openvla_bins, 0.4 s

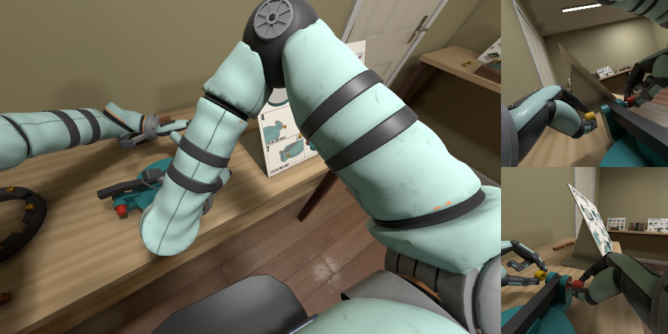R -94 8 458, -28 -15 95, 88 -44 19, 5, tips 13 27 104, 13 52 105, 5 38 52. L -141 -56 505, 61 66 44, -75 65 6, 4, tips 13 -27 104, 15 -51 105, 5 -38 53. Base. Camera 440, 7 -61 -79

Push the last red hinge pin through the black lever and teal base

125 123 131 128 128 128 0 128 128 128 128 128 128 128 128 128 128 128 128 126 127 127 0 128 128 128 128 128 128 128 128 128 128 128 128
